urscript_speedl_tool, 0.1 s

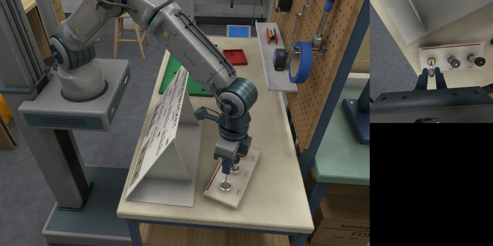R 106 608 513, 0 100 0, 45 0 89, 17. Base. Camera 1546, -1 66 75, 100 1 0

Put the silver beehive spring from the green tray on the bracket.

speedl(in_tool([0.002, 0.000, 0.064, 0.00, 0.00, 0.00]), a=5)
rq_move(235)
set_base([0.000, 0.000, 0.00])
